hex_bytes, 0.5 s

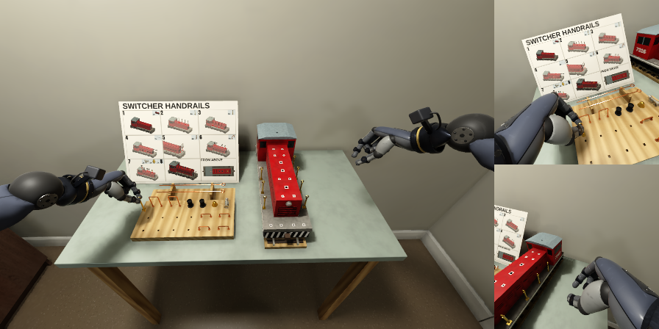R 310 363 452, -50 86 7, -2 -9 100, 4, tips 15 32 125, 16 60 125, 6 43 74, -10 40 66, -21 39 59. L -314 460 386, 40 91 8, 11 4 -99, 0, tips 15 -41 124, 16 -55 126, 6 -44 66, -10 -41 59, -21 -41 54. Base. Camera 1376, 0 65 76, 100 0 0

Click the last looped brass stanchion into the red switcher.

800800800800800800F45800800800800800800800800800800800800800800800A137BF728800800800FFF800800800800800800800800800800800800800800800800800800
